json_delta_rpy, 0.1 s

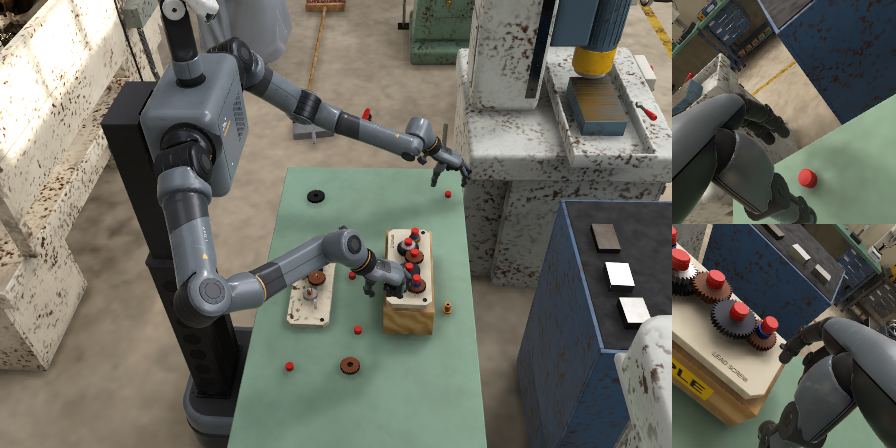R 510 -221 163, 0 0 -100, 99 12 0, 43, tips 17 6 120, 27 87 121, 6 44 75, -13 40 67. L 689 322 62, 1 0 -100, -99 -10 -1, 79, tips 17 2 124, 28 -91 125, 6 -97 125, -13 -40 67. Base. Camera 528 -1193 1358, -10 71 -70, 99 9 -5

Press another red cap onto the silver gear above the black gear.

{"right": {"grip": 0.45}, "left": {"position": {"x": -0.4, "y": -0.3, "z": -2.9}, "grip": 0.65, "thumb": {"thumb_x": 0.0, "thumb_y": -3.4, "thumb_z": -0.3}, "index": {"index_x": -0.4, "index_y": 4.2, "index_z": -0.1}, "middle": {"middle_x": 0.0, "middle_y": 5.4, "middle_z": 0.0}}}
